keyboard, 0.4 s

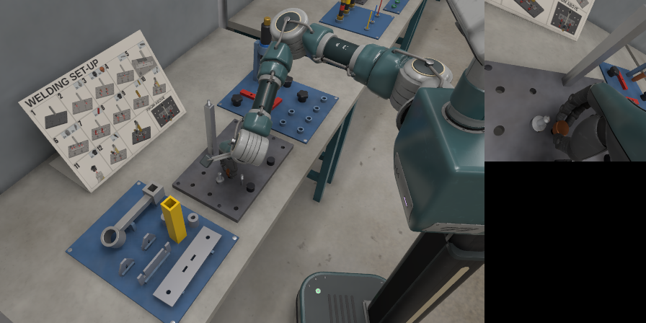R -30 822 678, 0 100 0, -37 0 93, 16, tips 15 30 124, 24 61 125, 6 61 125, -10 43 56, -22 42 51. Base. Camera 860, 0 76 65, 100 -1 0

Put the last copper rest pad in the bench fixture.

> d1 f7 x15
